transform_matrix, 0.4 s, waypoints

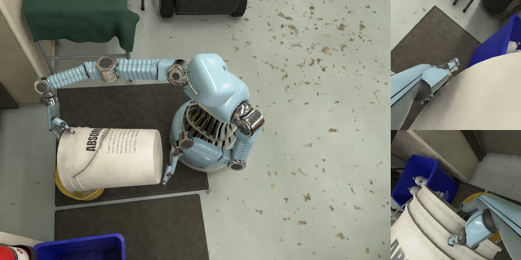R 627 -432 634, -30 93 -19, 67 7 -74, 1, tips 17 80 124, 25 100 128, 7 94 129, -11 100 122, -27 113 106. L 496 -48 495, 60 -76 -25, -35 -53 77, 0, tips 66 -133 67, 24 -123 113, 5 -129 120, -14 -121 115, -33 -105 98. Camera 856 207 2078, -39 -13 -91, -59 79 14
right matrix: 0.678 0.669 -0.304 0.627 0.353 0.067 0.933 -0.432 0.645 -0.740 -0.191 0.634; gripper: 0.001; thumb: 0.017 0.080 0.124; index: 0.025 0.100 0.128; middle: 0.007 0.094 0.129; ring: -0.011 0.100 0.122; little: -0.027 0.113 0.106
left matrix: 0.715 -0.354 0.603 0.496 0.375 -0.533 -0.758 -0.048 0.590 0.768 -0.248 0.495; gripper: 0.000; thumb: 0.066 -0.133 0.067; index: 0.024 -0.123 0.113; middle: 0.005 -0.129 0.120; ring: -0.014 -0.121 0.115; little: -0.033 -0.105 0.098

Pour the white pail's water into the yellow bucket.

right matrix: 0.684 0.680 -0.264 0.627 0.291 0.078 0.953 -0.441 0.669 -0.729 -0.145 0.632; gripper: 0.000; thumb: 0.017 0.090 0.120; index: 0.023 0.090 0.124; middle: 0.006 0.087 0.125; ring: -0.011 0.099 0.121
left matrix: 0.715 -0.386 0.582 0.513 0.316 -0.565 -0.762 -0.044 0.623 0.729 -0.282 0.513; thumb: 0.066 -0.133 0.068; index: 0.023 -0.121 0.113; little: -0.034 -0.105 0.098
